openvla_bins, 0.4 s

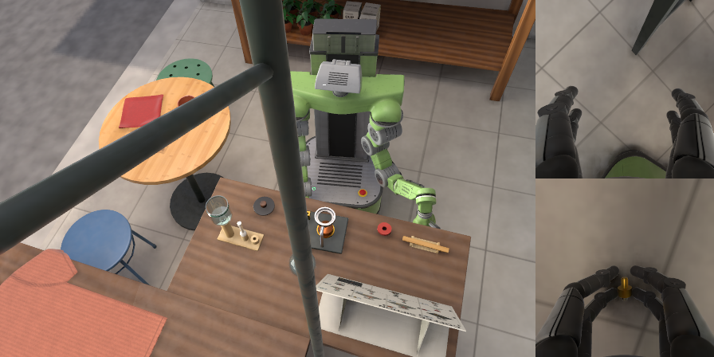R 227 438 2393, 13 36 92, 99 -4 -13, 15, tips 19 -15 147, 18 16 147, -18 18 146, -18 -18 147. L 710 271 2025, 18 76 62, -91 37 -20, 126, tips 18 74 147, 18 -74 147, -18 -74 147, -18 74 147. Base. Camera 2273, -13 -54 -83

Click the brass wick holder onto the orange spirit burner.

128 126 124 128 128 128 0 128 134 125 128 120 124 128 121 124 128 137 124 128 128 128 128 128 128 255 128 128 128 128 128 128 128 128 128 128 128 128 128 128 128
